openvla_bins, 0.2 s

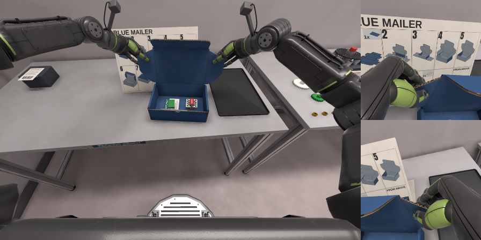R 149 -255 563, -69 34 64, 30 -67 68, 0, tips 15 38 124, 20 51 124, 4 51 125, -13 51 121, -28 50 110. L -146 -269 574, 70 41 58, 17 70 -70, 0, tips 15 -39 124, 21 -52 126, 4 -52 125, -12 -52 121, -29 -51 109. Base. Head 0 52. Camera 1312, 0 -61 -79

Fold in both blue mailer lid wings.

128 130 126 126 142 144 1 128 128 128 128 128 128 128 128 128 128 128 128 128 128 128 129 130 127 127 112 111 0 128 128 128 128 128 128 128 128 128 128 128 128 128 128 128 128 128 128 128 128
